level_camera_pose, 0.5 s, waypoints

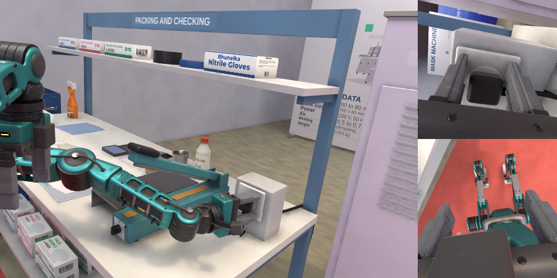R -290 254 481, 0 100 0, 3 0 -100, 94. L 152 381 724, 81 4 59, -2 100 -4, 49. Camera 482, 3 27 96, 99 -10 0
R427564370500600500503500400094 L538595431581504559498600496049

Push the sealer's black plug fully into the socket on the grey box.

R427563370 L536595429581503558498600497049
